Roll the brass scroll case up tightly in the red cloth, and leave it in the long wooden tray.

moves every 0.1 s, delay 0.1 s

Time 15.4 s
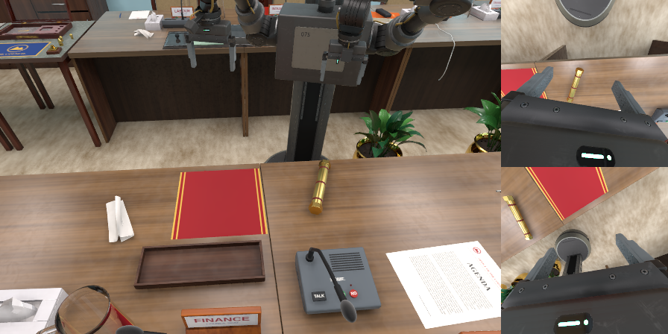C543 R471599468500600500402500521110e476538531 L574621491500600500598500480110e636551483

hold
B500500498
B501500492
B503500482
B504500473
R498501500 L498500500 B505500465
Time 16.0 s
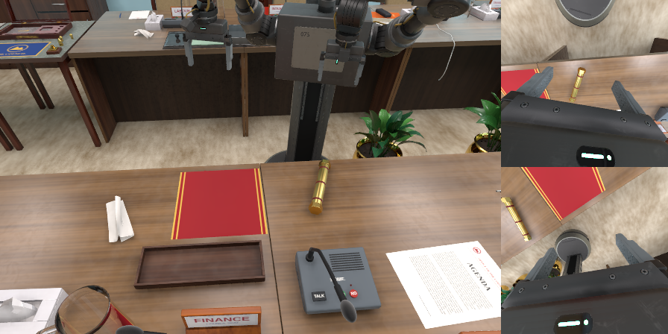C543 R465599472500600500403500525110e474538535 L570621490500600500597500475110e631551479

R498500501 B506500458
B507500451
B508500443
R499500501 B509499437
L499500500 B510499431
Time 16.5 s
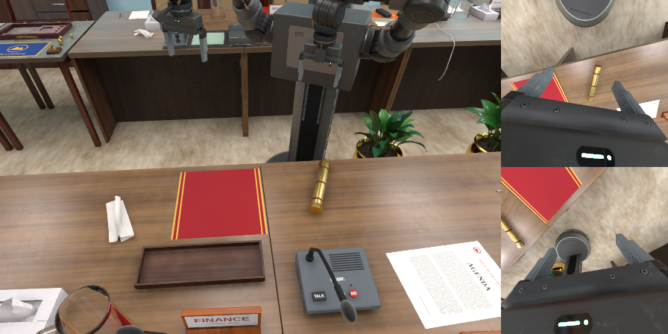C543 R444598492500600500410500543110e464538552 L550621489500600500590500457110e607551467

B511499428
L499500501 B512499424
B512499420
B512499418
B512499418
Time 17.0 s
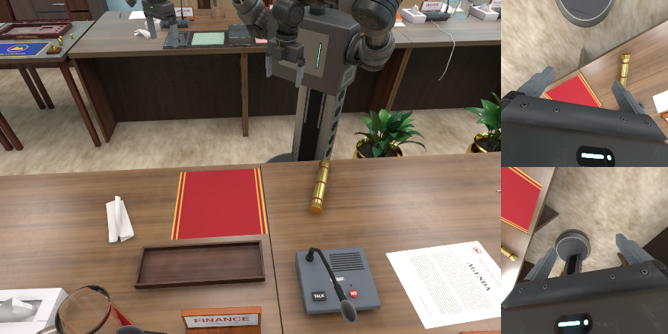C543 R419599528500600500426500567110e456538579 L520621494500600500574500433110e569551456

B512499418
B512499419
B512499419
B511499422
B511499425
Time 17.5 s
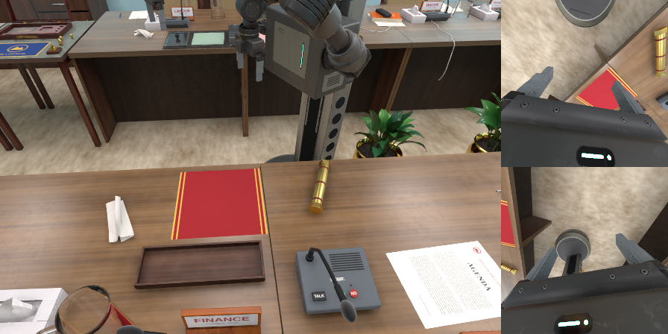C543 R406599571500600500450500586110e457538609 L492621509500600500550500414110e527551458

B510499431
B509499435
B509499441
B508499448
B507499455
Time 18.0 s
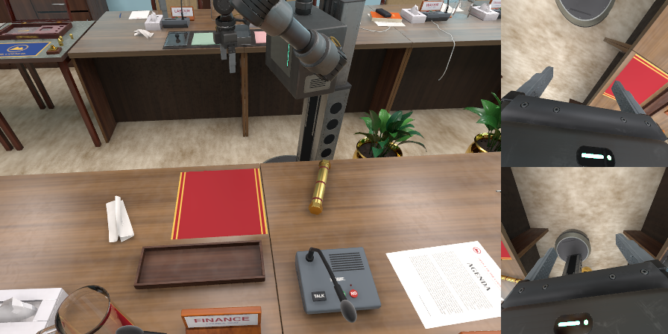C543 R405599607500600500471500596110e464538632 L475621526500600500529500404110e497551468

R501500499 B505499462
L501500499 B504499470
R501499498 B503500478
B502500488
R499500498 L500500498 B502500496
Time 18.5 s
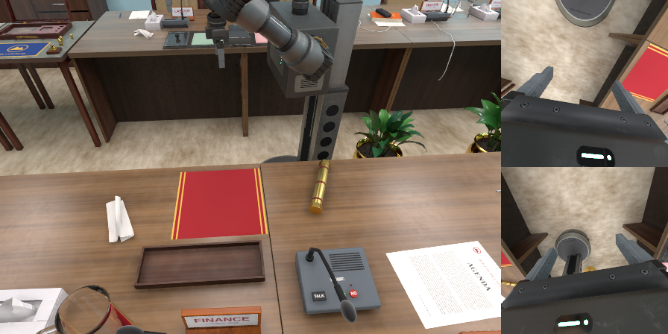C543 R407599621500600500481500598110e468538640 L468621534500600500519500402110e485551474

B507500499
R500500499 B517500500
B529500501
B540500502
B549500502
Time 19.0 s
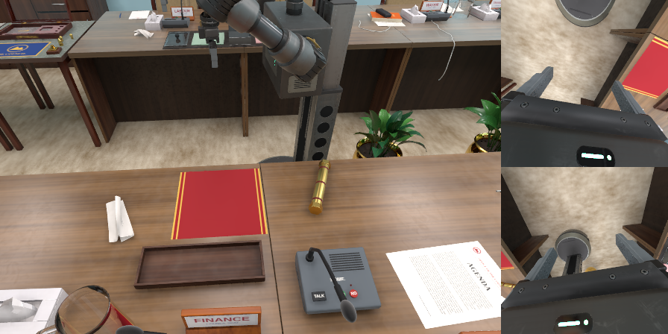C543 R397598620500600500482500598110e457538639 L458621532500600500518500402110e473551472

B556500502
B561500502
B565500501
B567500500
B568500500
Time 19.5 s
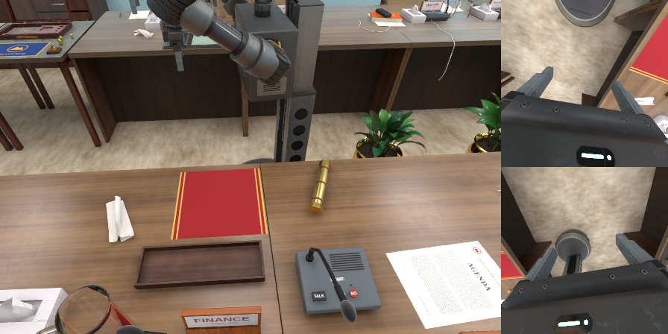C543 R364599613500600500481500598110e424538632 L425621526500600500519500402110e441551466

L499500500 B565500500
B560500500
B554500500
B548500500
B539500500
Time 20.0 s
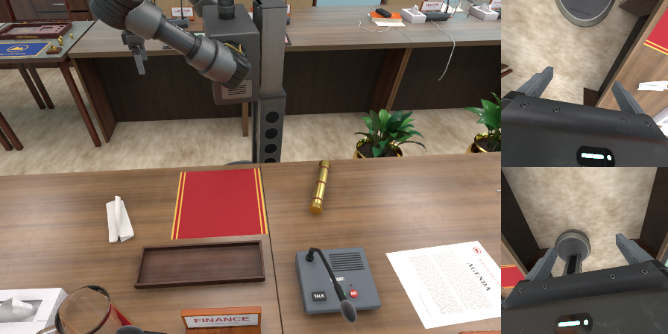C543 R333599607500600500481500598110e394538626 L394621520500600500519500402110e410551460

L501500500 B527500500
B517500500
hold
B501500503
B501500510
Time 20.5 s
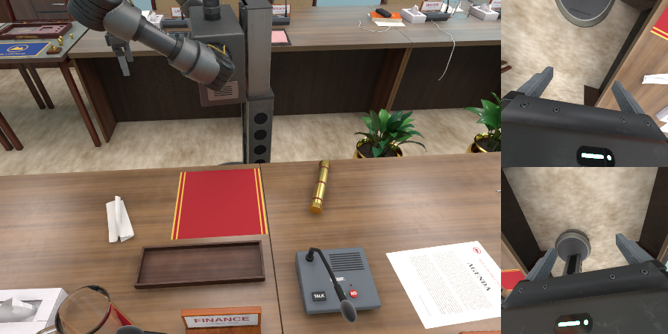C543 R325599605500600500481500598110e385538624 L386621518500600500519500402110e403551458

B502500518
B503500526
R499500498 B504500533
R501499498 B505500541
B506500548
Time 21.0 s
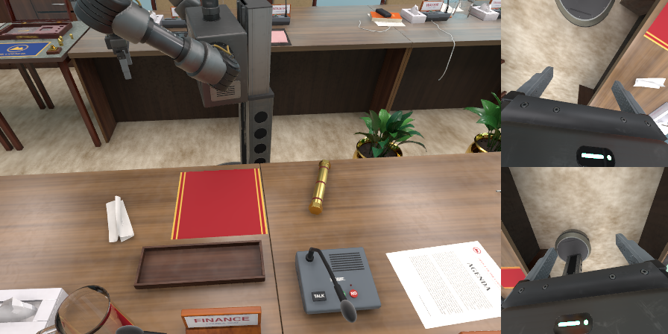C543 R319599588500600500471500596110e377538614 L389621508500600500529500404110e412551451

L501500499 B507500553
R499500499 B507500559
L500500499 B508500564
R501500499 B509501569
B509501573
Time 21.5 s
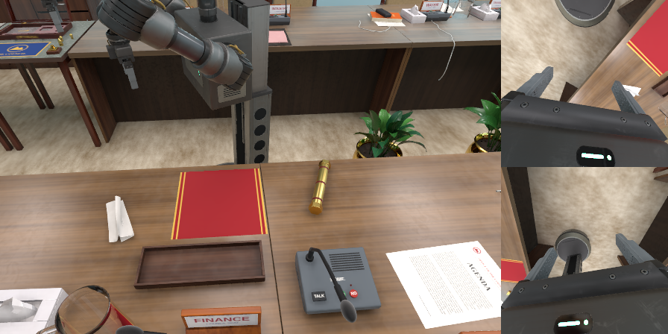C543 R311599551500600500450500587110e362538589 L398621489500600500550500413110e433551438

B509501577
R500499499 B510501579
B510501582
L501500499 B510501585
B511501585
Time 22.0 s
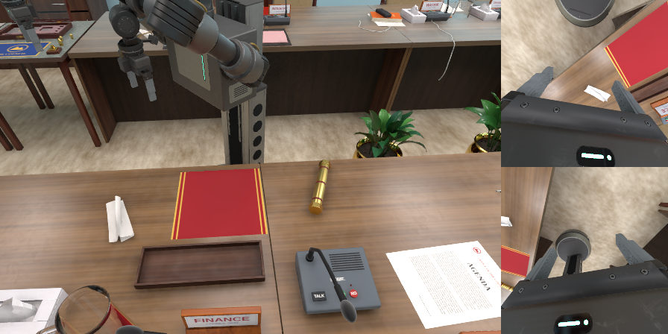C543 R315599501500600500427500568110e353538552 L416621467500600500573500432110e465551429

B511501586
B511501585
B510501585
B510501582
B510501581
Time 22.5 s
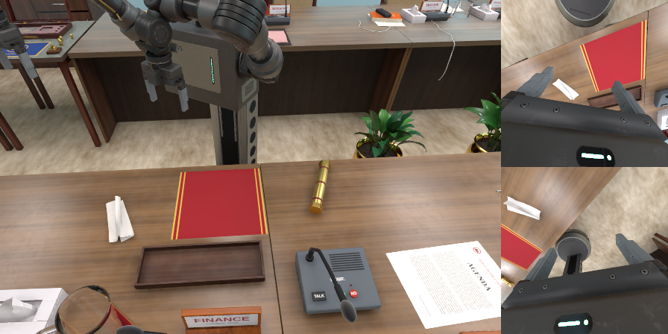C543 R335599451500600500409500542110e355538512 L442621451500600500591500458110e500551430

B510501576
B509501573
R500500501 B508501569
B508501563
L499499501 B508501559
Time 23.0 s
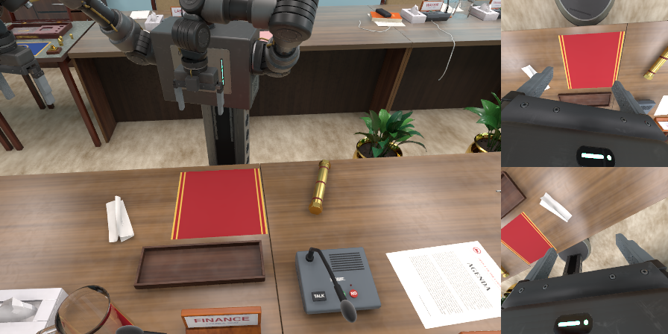C543 R363599417500600500401500516110e366538480 L466621445500600500599500484110e528551439

B507501553
R499500500 B505501547
B505500541
R499499502 B504500534
L499500501 B503500527
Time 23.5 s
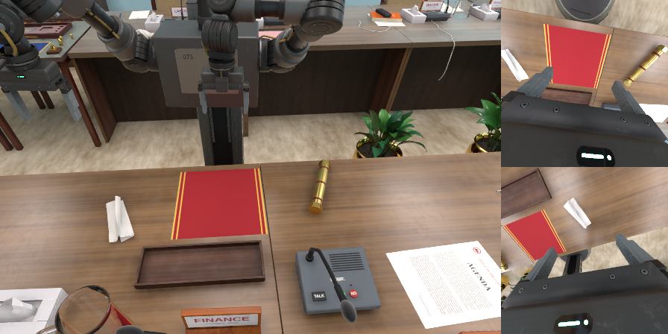C543 R386599399500600500400500499110e378538462 L482621444500600500600500501110e544551449

B502500520
R499500501 B502500512
R498500501 B501500505
hold
hold
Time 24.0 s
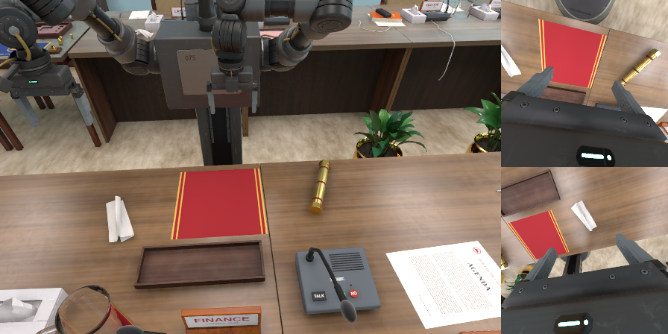C543 R391599395500600500400500495110e380538458 L486621444500600500600500505110e547551452

hold
L500500500
hold
hold
L507503499500494500500e508498504
L515507497500488500496e516496508
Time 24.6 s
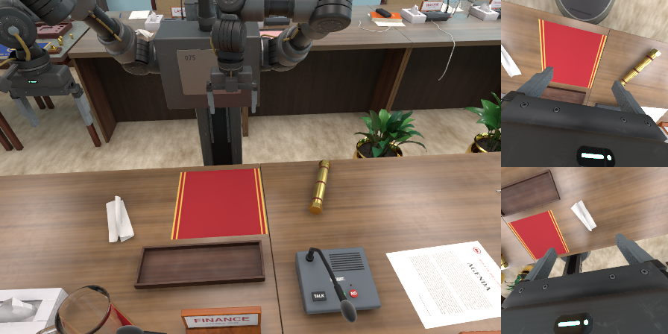C543 R391599395500600500400500495110e380538458 L486621444500600500600500506110e548551452

L520508496500485500500e520496510
L521508497500484500495e519496510
L520509497500484500500e518496510
L518510496500484500500e517496510
L519510496500484500500e516496510
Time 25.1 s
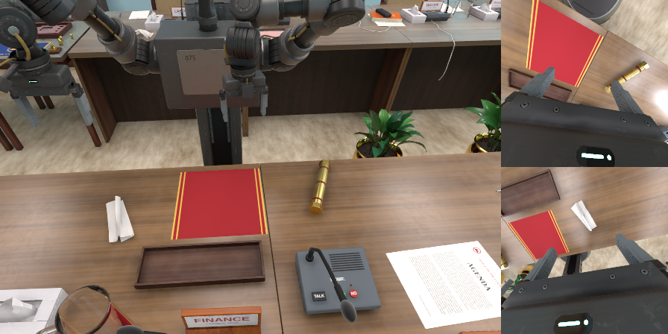C543 R391599396500600500400500495110e380538458 L496626442500600500594500533105e557549457

L521510497499484500496e516497511
L521510497500483500500e517501508
L520510497500483500500e516502507
L520510497500483500500e516504505
L521511497500483500496
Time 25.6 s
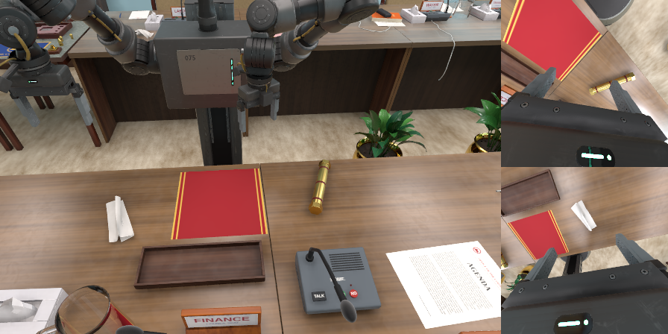C543 R391599396500600500400500495110e380538458 L507632441500600500580500560101e566549462

L521511497500482500500
L521511497500482500500
L520511498500482500500
L520512499500482500496
L519512499500482499500e512503506
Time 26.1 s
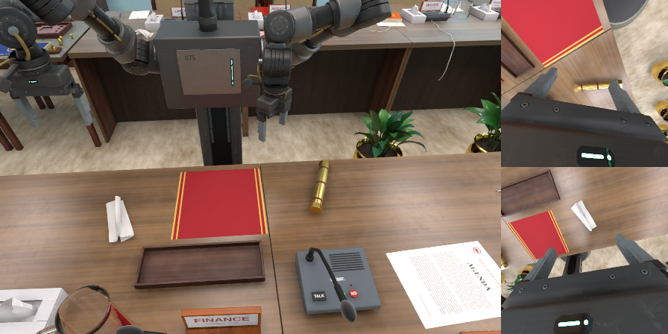C543 R391599396500600500400500495110e380538458 L518638439499600500556500583093e575555463

L518512498500482499500e509498509
L518511498499482500500e510501508
L517511498499482500496
L517512498500482500500
L518514498500481500500
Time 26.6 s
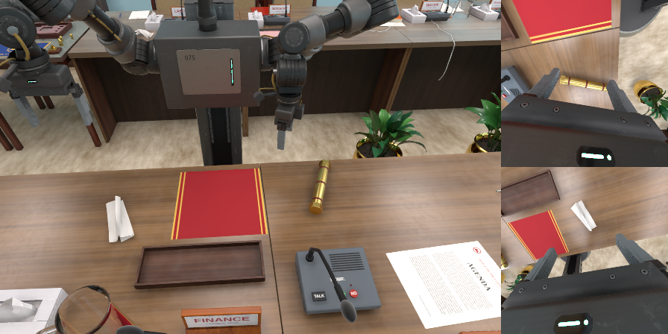C543 R391599396500600500400500495110e380538458 L527644439500600500526500597089e581558466

L517514498500482500500
L516514499500482500496
L516513499500482500500
L516513500500481500500
L516513500500481500500
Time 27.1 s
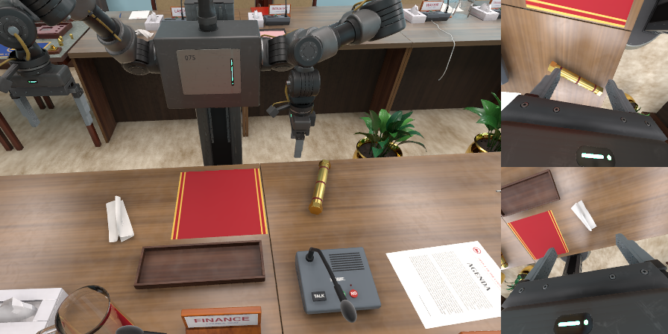C543 R391599396500600500400500495110e380538458 L536651438500600500492500600085e588564467

L516513500500482499496e509508504
L515513499500482499500e508508503
L513513499500482500500e509509503
L513513499500482500500
L514514498499482500497
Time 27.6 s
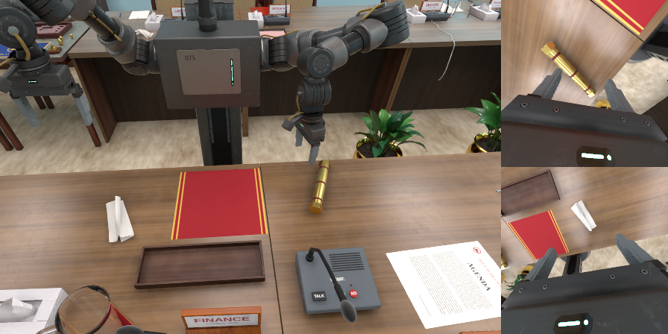C543 R391599396500600500400500495110e380538458 L544658438500600500459500591081e593570469

L514513498500483500500
L514513499500483500500
L514513499500483500500
L512513500500483500496
L511513500500483500500
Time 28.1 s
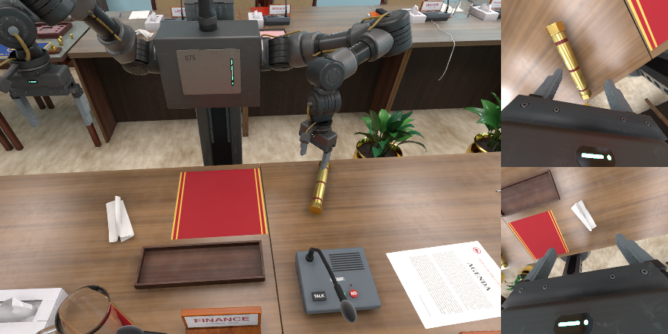C543 R391599396500600500400500495110e380538458 L551666437500600500433500574074e598576471

L511513498499483499500
L511513498500484499500
L511514499500484500497
L510514500500484500500e506508503
L510514501500484500500e504507503
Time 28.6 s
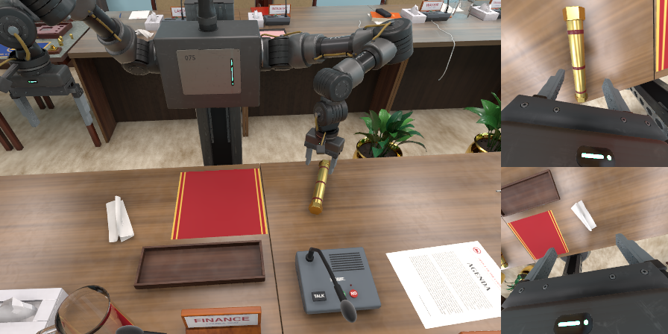C543 R391599395500600500400500495110e380538458 L557673437500600500413500550071e601582472

L509513500499485500500e505507503
L508512500499486500500
L505507500500491500500
L502503500500497500503
hold
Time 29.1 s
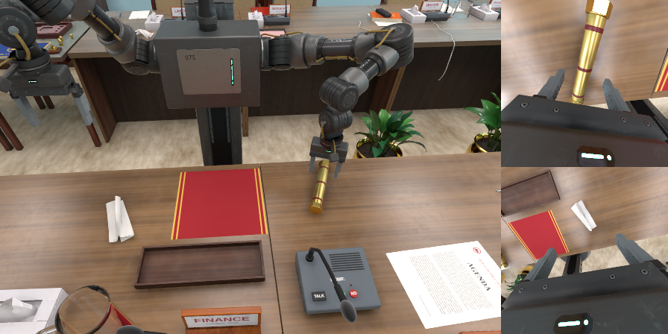C543 R391599396500600500400500495110e380538458 L561678437500600500404500530071e603585473

hold
L500500501500500500496
hold
L500500500
hold
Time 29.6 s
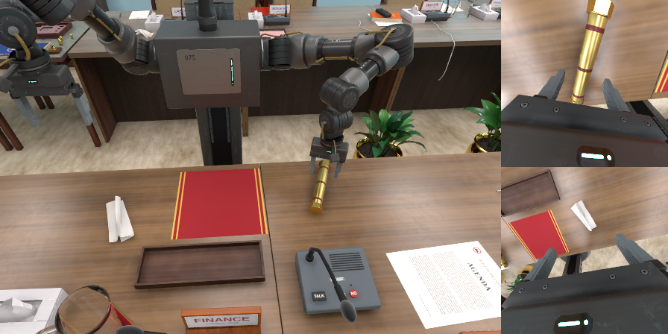C543 R391599396500600500400500495110e380538458 L561679437500600500405500530070e603585473

hold
L500505500
L501512501500500500493
L501519502
L500525502500500500495
L500527501e500520493
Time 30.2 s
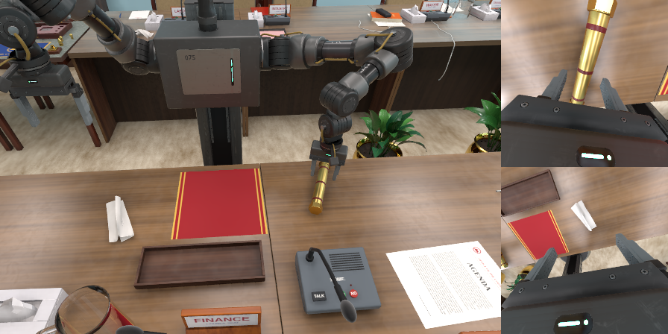C543 R391599396500600500400500495110e380538458 L561684437500600500405500530058e603589471

L500526500500500500497e501523494
L500521499e501521496
L499515499e501515498
L499508500e501509499
hold
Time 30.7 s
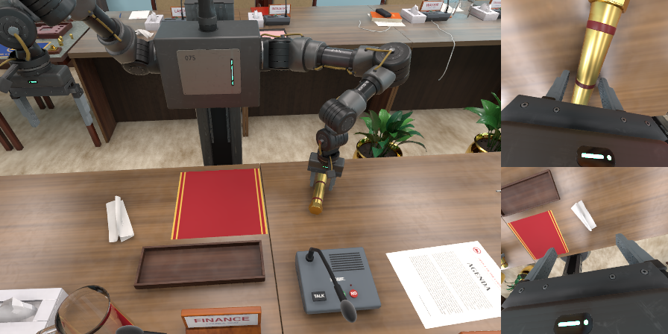C543 R391599395500600500400500495110e381538458 L561696437500600500405500530055e604598469

hold
L500500500500500500460
L500499500500500500460
L500499500500500500460
L500500500500500500460
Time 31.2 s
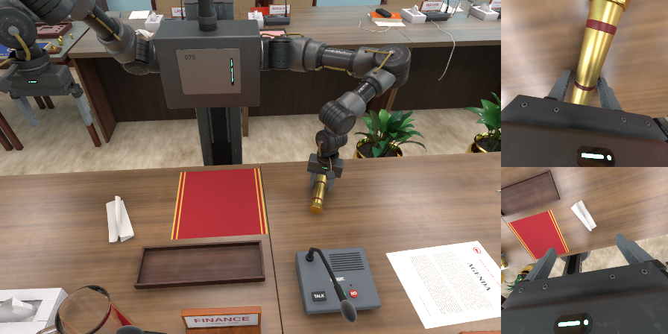C543 R391599395500600500400500495110e380537458 L561696437500600500405500530037e604598469

L500500500500500500490
L500500500500500500490
L500500500500500500490
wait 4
R501505504500497500500e494499505 L499494499
R503510508500493500495e486497510 L499488499500501500500
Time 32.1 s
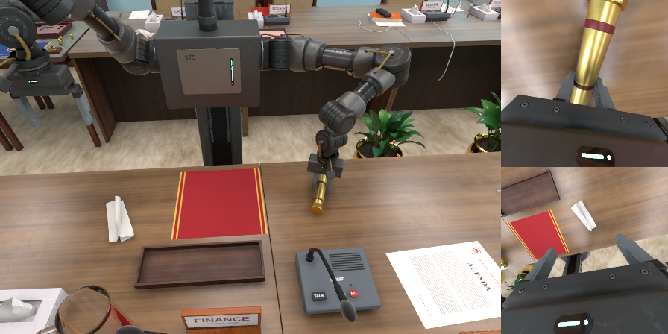C543 R391599396500600500400500493110e379537459 L561695437500600500405500530035e604598469

R504513511500490500500e482498510 L498483499
R504514513500489500492e481500508 L496482500500502500500
R506516513500488499500 L494483500500502500500
R507517512500487499497 L493485500500503500500
R507519513500486500500 L490487500500504500500
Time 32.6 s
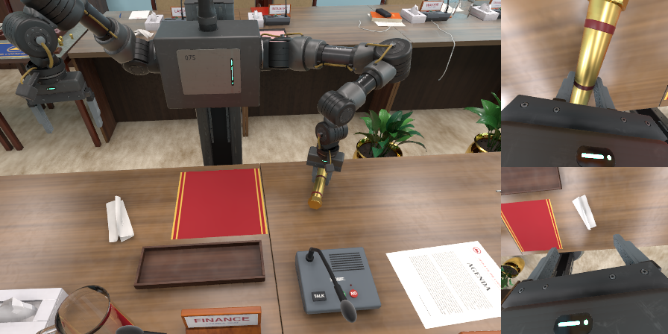C543 R394608402500600500404500473099e369538462 L558687437500600500406500533035e603593469

R507520515500486500496 L487489500500505500500
R507521516500485500500 L480490499500506500500
R507521516500484500496 L473491498500509500500
R507522516500483499500 L464491496500512500500
R507523517500483499496 L458490496500514500500e468486472
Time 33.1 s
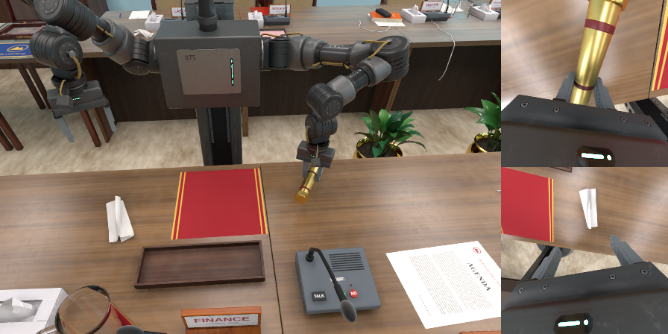C543 R398619410500600500415500447091e361541463 L546682435500600500411500547035e596589461

R507524518500483500500 L452491496500516500500e462486469
R506524519500483500496 L450493496500517500500e459489469
R507525519501482500500e485517492 L450497497500518500500e457494471
R507525518501482500496e485520490 L451498497500518500500e457496474
R507525518500482499500 L455499497500516500500e459497478
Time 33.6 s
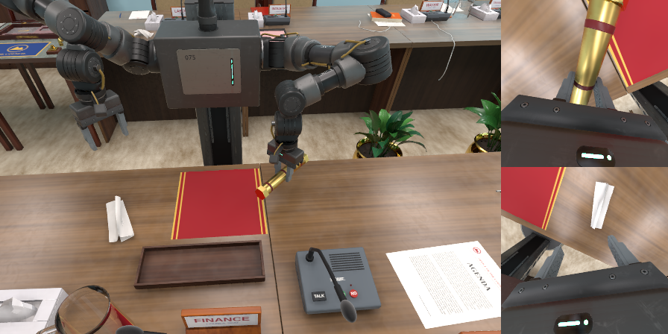C543 R401632420500600500437500423079e354548460 L521679433501600500430501572035e574584445

R508524519500482499496 L458500497500516501500e462498481
R509524519500482500500 L461501498500515501500e463500484
R509523516500483500496 L463502498500515501500e464501486
R509523515500483500500 L463503497500515500500
R508522514500484500497 L462504496500514500500
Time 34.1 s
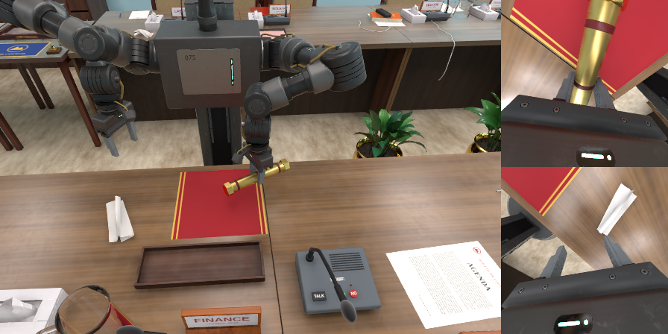C543 R406645429500600500465500406071e353552456 L500680431500600500453500588035e554584436

R506522515500485500500 L465505496500513500500
R506521516500485499497 L468506496500513501500
R506519515500486499500 L470508496499513501500
R506519513500487500497 L471509496499513500500
R506518512500488500500 L473510497500512500500
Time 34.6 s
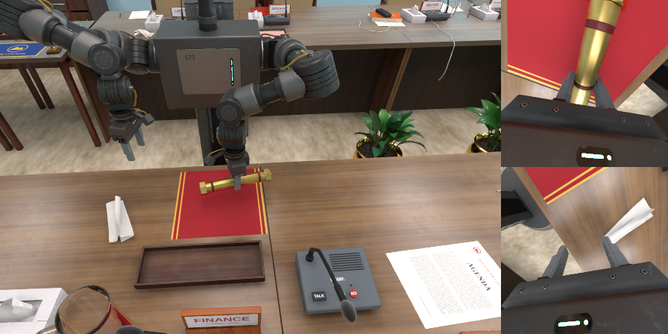C543 R409656437500600500490500400062e355557450 L483684429500600500476500597035e537587432

R505516512500488500500 L474511498500511500500
R504514510500490500500 L477511498500510500500
R503512508500492500500 L479509499500509500500
R502507505501495500500 L487505499500506501500
R501502502500498500503 L495501500
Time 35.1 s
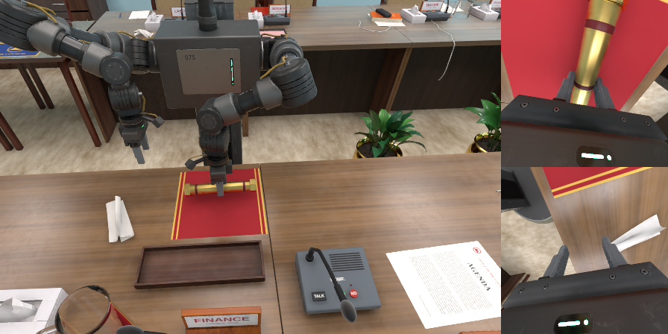C543 R410663441500600500507500400062e358561446 L472689427500600500492500600035e525591430

hold
R500499500500500500500
R499499500500500500495
R499500500
Re502497502
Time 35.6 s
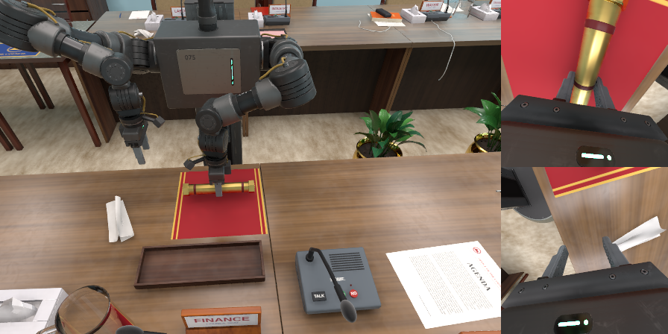C543 R410663441500600500507500400060e357561446 L472689427500600500493500600035e526591430

Le497496501
hold
hold
L500500500
L500502500
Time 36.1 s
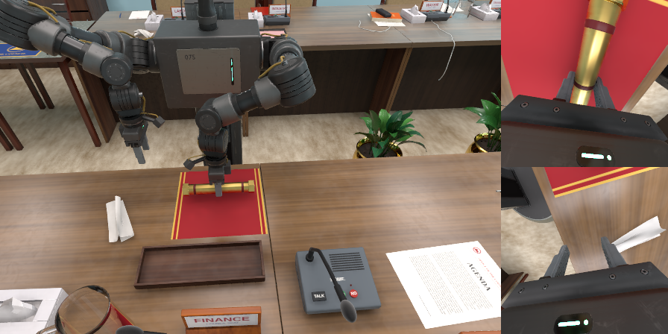C543 R410663441500600500507500400060e358560446 L472689427500600500492500600035e525590430

L500505500
L500506500
L500505500
L500505501
L500505501
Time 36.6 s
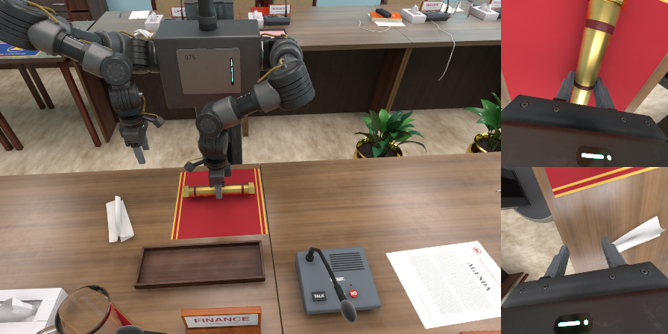C543 R410663441500600500507500400060e358560446 L472692427500600500492500600035e525593430

L500504501
L500503501
L500502501
L500502500
hold
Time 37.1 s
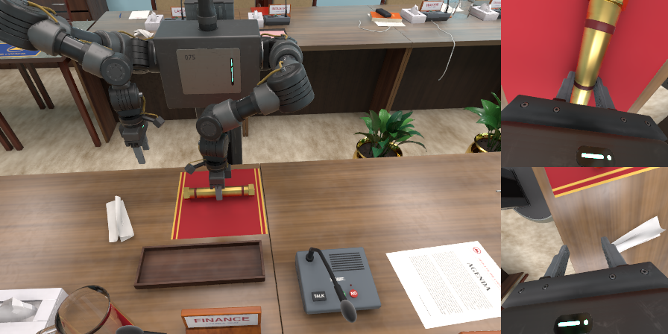C543 R410663441500600500507500400060e358560446 L472694427500600500492500600035e525594430

L501501500
L501502500
hold
L500501500
L499501500
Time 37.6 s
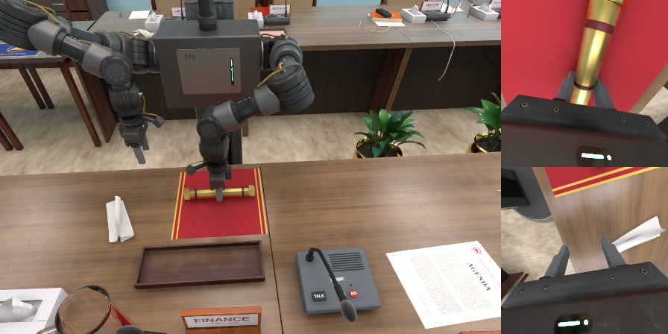C543 R410663441500600500507500400060e358560446 L472695427500600500492500600035e525595429

hold
L500501501499500500500
hold
L500499500500500500500
hold
